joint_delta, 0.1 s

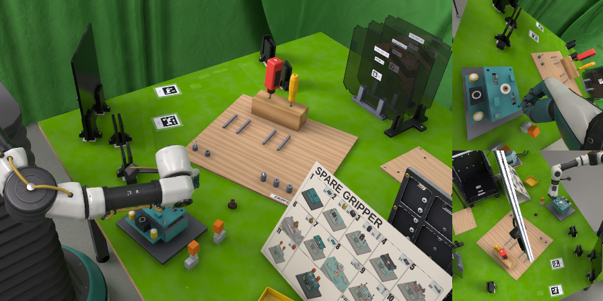R joints 0 59 72 -93 66 102, 391 -467 131, 0 -17 -99, 62 78 -14, 0, tips 15 46 122, 23 51 124, 6 49 124, -10 43 56, -22 42 51. Torso joints 417. Base. Camera -92 -1220 1088, 48 58 -66, 78 -62 3

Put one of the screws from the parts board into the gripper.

R500499496501500496500t501504499i500498500m500499499r500500500l500500500 B500500500
